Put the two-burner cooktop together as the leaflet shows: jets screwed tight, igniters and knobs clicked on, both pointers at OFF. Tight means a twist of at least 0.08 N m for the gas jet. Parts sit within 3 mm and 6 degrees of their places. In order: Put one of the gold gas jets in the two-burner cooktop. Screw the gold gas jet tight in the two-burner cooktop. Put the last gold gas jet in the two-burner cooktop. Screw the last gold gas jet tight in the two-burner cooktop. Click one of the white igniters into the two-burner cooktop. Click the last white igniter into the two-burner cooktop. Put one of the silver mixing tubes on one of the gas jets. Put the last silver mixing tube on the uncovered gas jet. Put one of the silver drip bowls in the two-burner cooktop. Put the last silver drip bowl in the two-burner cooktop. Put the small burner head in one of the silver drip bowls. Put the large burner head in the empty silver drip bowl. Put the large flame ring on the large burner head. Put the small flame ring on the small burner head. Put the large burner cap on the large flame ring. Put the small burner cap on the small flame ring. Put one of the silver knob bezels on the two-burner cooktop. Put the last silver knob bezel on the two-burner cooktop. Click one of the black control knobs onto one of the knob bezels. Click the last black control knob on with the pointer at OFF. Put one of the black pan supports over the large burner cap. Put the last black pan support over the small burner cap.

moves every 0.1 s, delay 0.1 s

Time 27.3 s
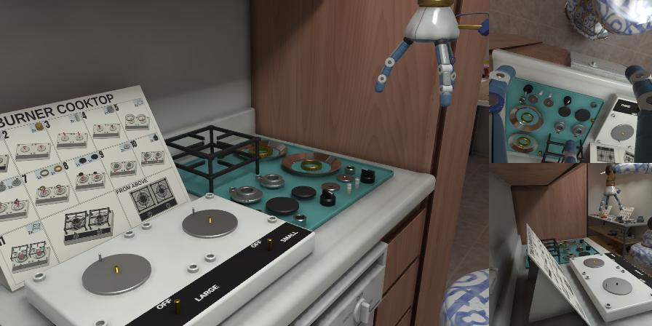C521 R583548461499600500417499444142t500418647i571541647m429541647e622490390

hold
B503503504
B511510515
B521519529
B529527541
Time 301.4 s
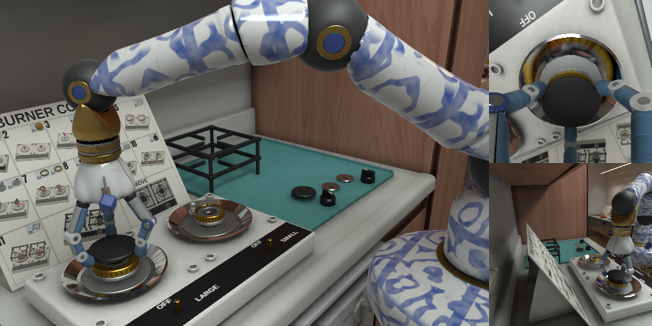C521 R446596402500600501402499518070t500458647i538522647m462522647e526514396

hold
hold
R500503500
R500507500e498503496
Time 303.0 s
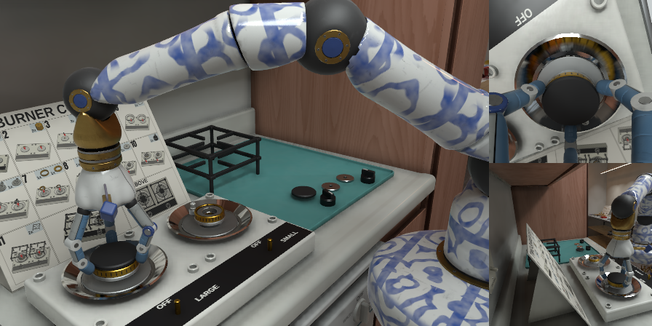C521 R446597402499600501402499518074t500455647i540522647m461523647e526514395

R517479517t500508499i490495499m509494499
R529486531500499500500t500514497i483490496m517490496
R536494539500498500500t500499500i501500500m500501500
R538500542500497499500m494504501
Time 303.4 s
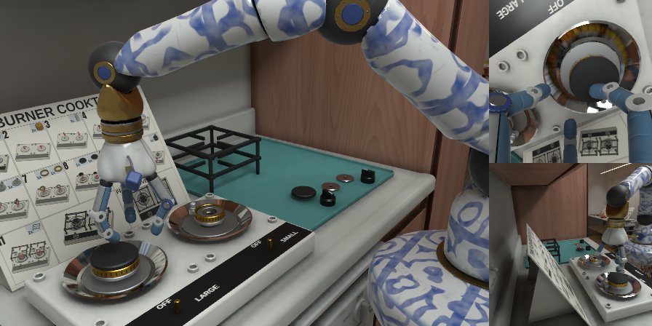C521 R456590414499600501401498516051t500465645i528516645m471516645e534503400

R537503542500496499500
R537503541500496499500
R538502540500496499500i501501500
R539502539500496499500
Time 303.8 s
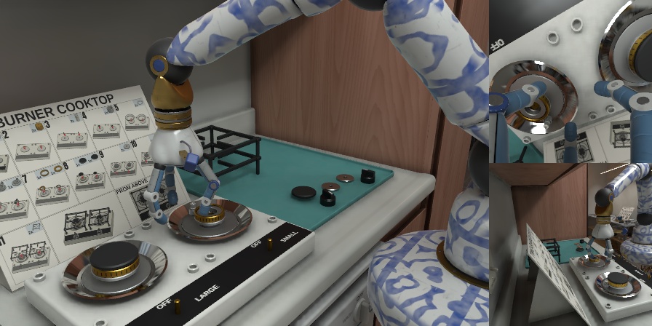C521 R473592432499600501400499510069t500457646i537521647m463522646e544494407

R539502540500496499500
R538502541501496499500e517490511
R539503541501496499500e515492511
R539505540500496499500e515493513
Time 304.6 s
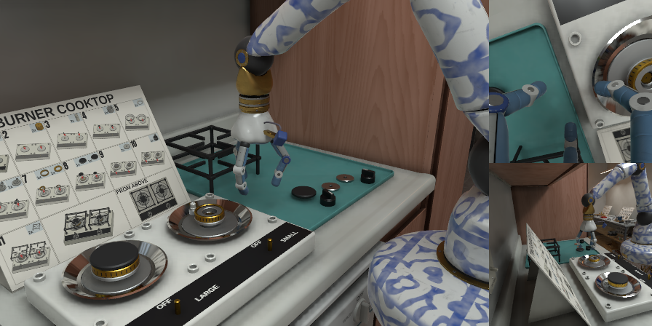C521 R506595467499600501400499497069t500457646i537521647m463522646e558488420

R535503541501496499500
R535505540500497500500
R536507539500497500500
R537509538
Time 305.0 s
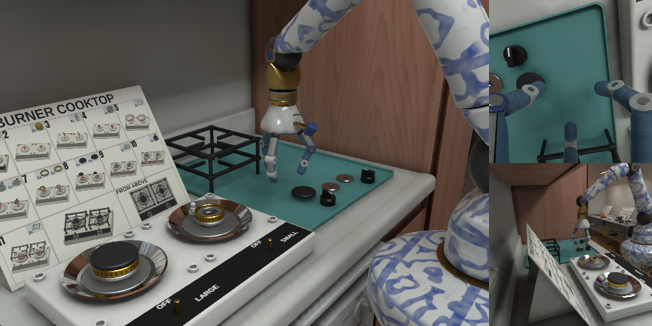C521 R521597484499600501400499492069t500457646i537521647m463522646e561488428

R530520530501498499500
R521530521
R512530511
R505521503
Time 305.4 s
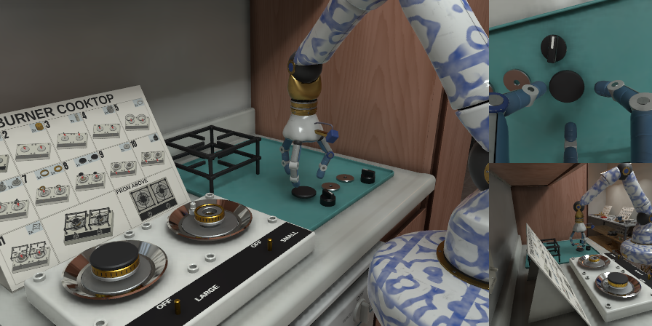C521 R531607494500600501401500490069t500457646i537521647m463522646e560493436

R502510500
R500503500
hold
hold
R500505499
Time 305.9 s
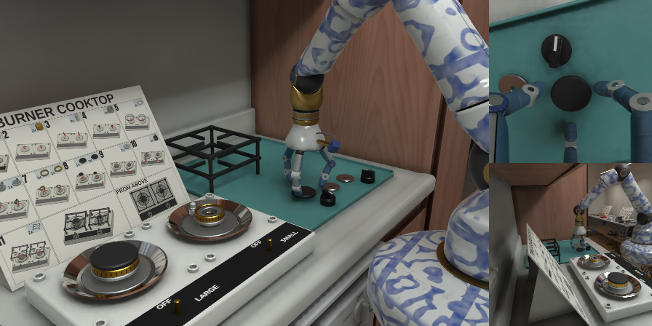C521 R531610494500600501401500490069t500457646i537521647m463522646e559494437

R500510498e494504502
R500511498e494504502
R501509498e496503503
R501506499e498502502
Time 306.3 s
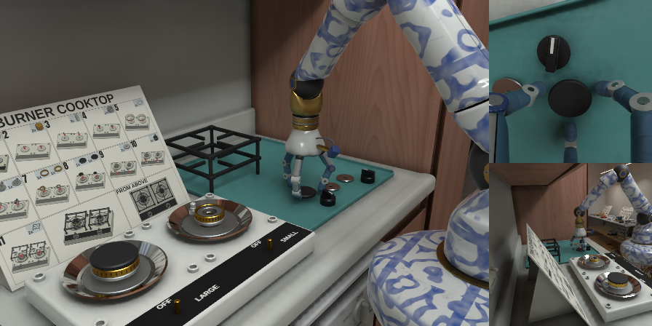C521 R531614494500600501401500490069t500457646i537521647m463522646e557495438

hold
hold
Rt500503500i498499500m502498500
Rt500505500i496498500m504497500
Rt500505500i496498500
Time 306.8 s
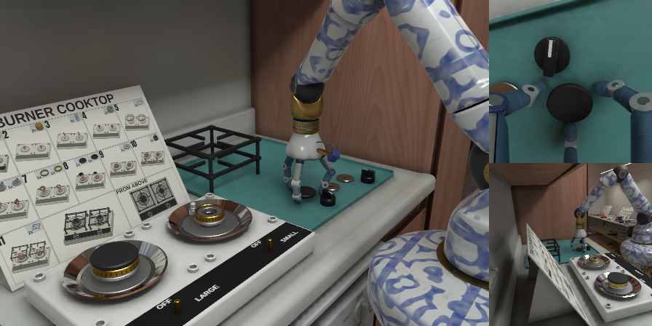C521 R532615494500600501401500490067t500459647i536521647m464521647e557495439

Rt500505500i496498500m504498500
Rt500505500i496498500m504498500
Rt500505500i496498500m504498500
Rt500499500i496497500m500499500
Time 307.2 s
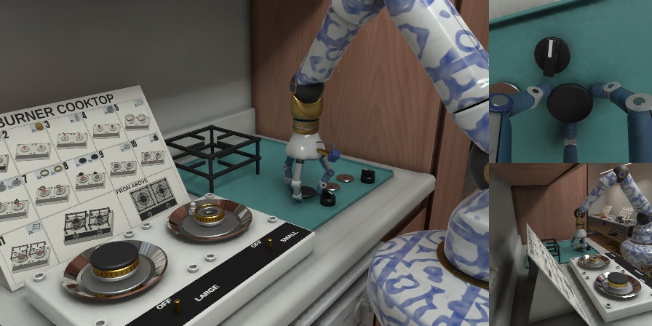C521 R532615494500600501401500490057t500464647i531518647m468519647e557495439

Rt500501500i499499500m502499500
Rt500505498i495497498m506496498
Rt500509497i492496497m510494497
Rt500508498
R500499500
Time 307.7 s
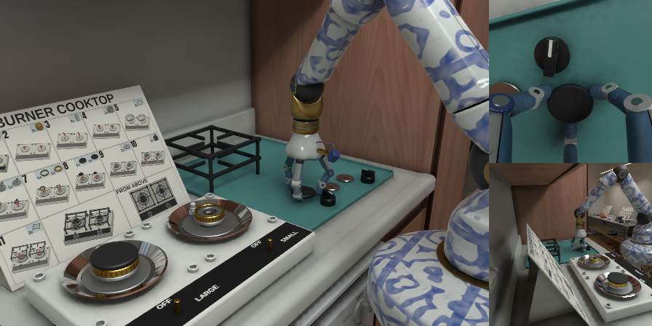C521 R532615494500600501401500490054t500465646i530518646m469518646e557495439

R500495500i493495498
R499490499
R493483494
R485479487500501500500
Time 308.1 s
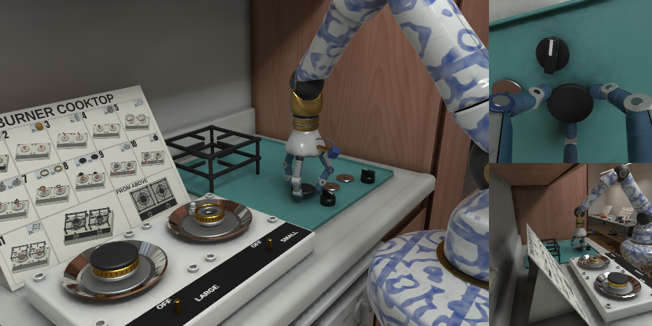C521 R530611493500600501400500490054t500465646i530517646m469518646e558494436

R474481476500502500500
R465484467499503500500
R462486462499504500500
R464486462500505500500
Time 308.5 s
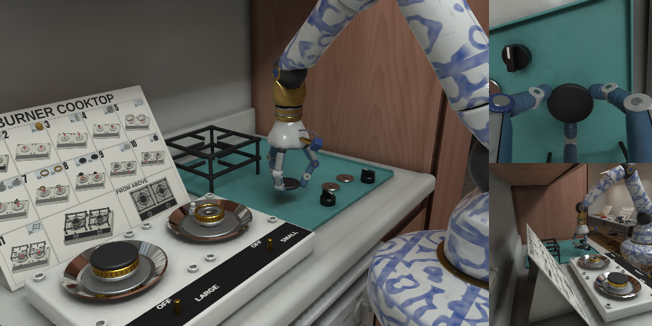C521 R517604480500600501400500495054t500465646i530517646m469518646e557490427

R464486462500505500500
R462487462500505501500
R463487464499506501500
R463486464499506500500e490502481
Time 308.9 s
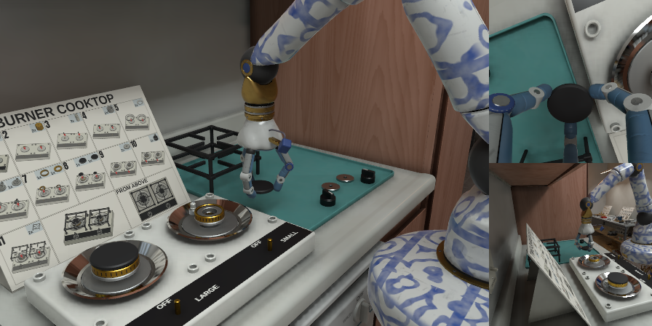C521 R501598463499600501400499503054t500465646i530517646m469518646e554489418

R464486464500505500500
R463487463500504500500
R466489466499503500500
R470493471499502501500
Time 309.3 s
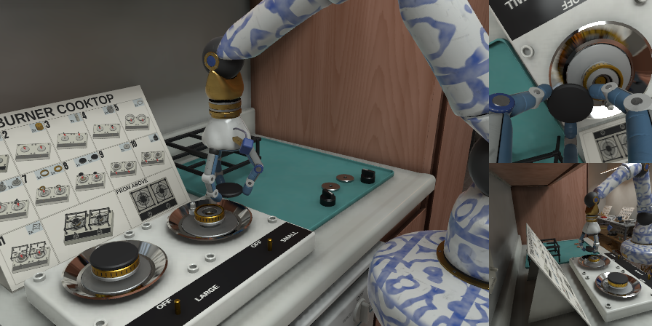C521 R485592448500600501400500510054t500465646i530517646m469518646e549491411

R480503481
R491511491500501500500
R498509498
hold
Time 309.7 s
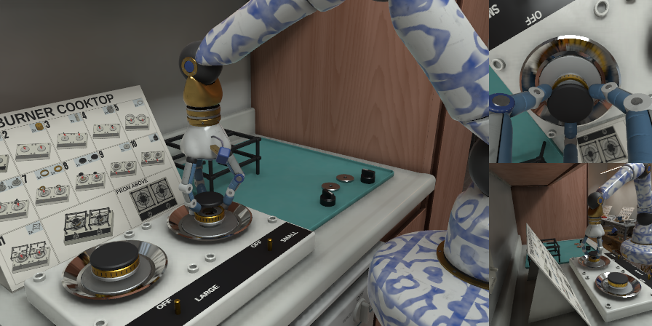C521 R480595442500600501401500511054t500465646i530517646m469518646e545494410

hold
hold
R500504500i492497498m508493497
R500507500
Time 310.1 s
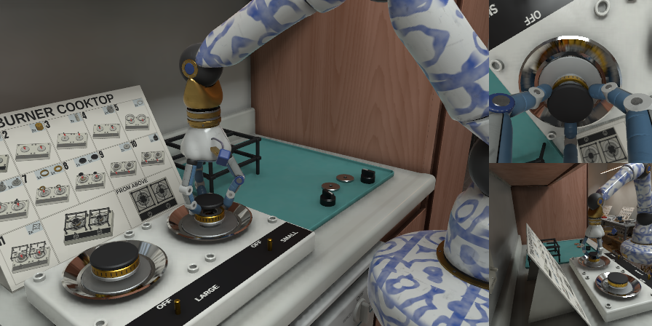C521 R480596442500600501401500511054t500465646i530517646m469518646e545494410

R500508501
R501508501
hold
R500501500
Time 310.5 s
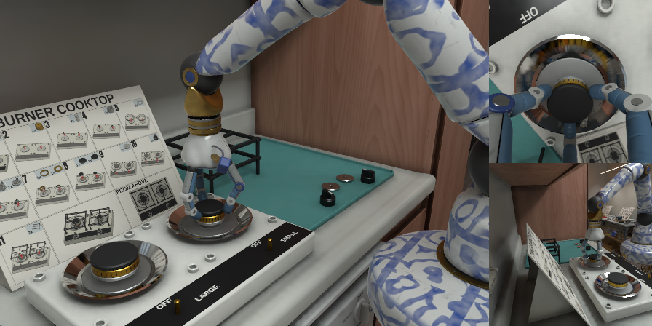C521 R480599442500600501401500511054t500465646i529518646m468518646e544495410

Ri493495498m509495498
hold
Rt500506499i495496499m507496499
Rt500502500i498499500m502498500
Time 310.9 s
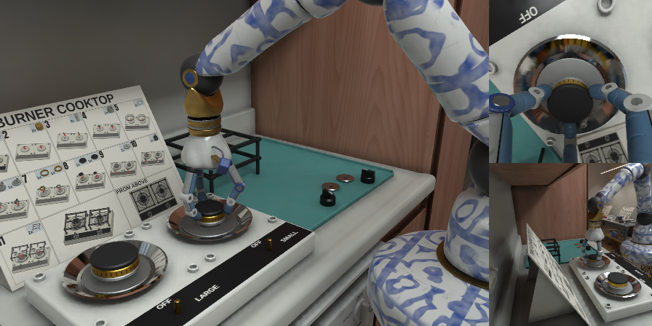C521 R480599442500600501401500511057t500464647i531518646m467519647e544495410

Rt500499500i500501500m499500500
Rt500499500i501501500m499500500
Rt500498500i501501500m498501500
Rt500498500i502501500m498501500
Rt500494500i505503500m495503500
Ri505503500m496502500
Ri504502500m498501500
hold
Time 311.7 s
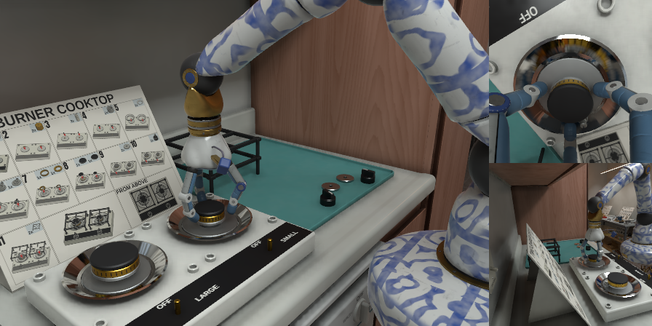C521 R480599442500600501401500511068t500458647i536521646m463521647e544495410

Rt500499500m500501500
Ri501500500
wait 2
Rt500498501i502501501m498501501
Rt500488503i510506503m490505503
Rt500475503i522513503m478512503
Rt500470500i528517500m472516500
Rt500475497i524514497m476514497
